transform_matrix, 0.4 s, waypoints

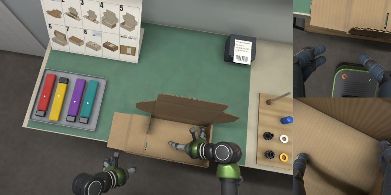R 624 -37 779, 40 22 -89, 54 -84 4, 126, tips 0 -75 145, 12 74 147, -12 74 147. L 463 219 800, 32 2 -95, 6 -100 0, 61, tips 0 39 146, 12 -39 146, -12 -38 147. Base. Camera 509 127 1760, 25 4 -97, 18 -98 1
right matrix: 0.742 0.540 0.398 0.624 0.496 -0.841 0.217 -0.037 0.452 0.037 -0.891 0.779; gripper: 0.126; thumb: 0.000 -0.075 0.145; index: 0.012 0.074 0.147; middle: -0.012 0.074 0.147
left matrix: 0.946 0.057 0.320 0.463 0.054 -0.998 0.018 0.219 0.320 0.000 -0.947 0.800; gripper: 0.061; thumb: 0.000 0.039 0.146; index: 0.012 -0.039 0.146; middle: -0.012 -0.038 0.147
base: 0.000 0.000 0.000

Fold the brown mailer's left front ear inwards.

right matrix: 0.741 0.544 0.394 0.623 0.502 -0.838 0.214 -0.038 0.446 0.039 -0.894 0.774; thumb: 0.000 -0.072 0.147
left matrix: 0.953 0.010 0.302 0.505 0.011 -1.000 -0.001 0.229 0.302 0.005 -0.953 0.799
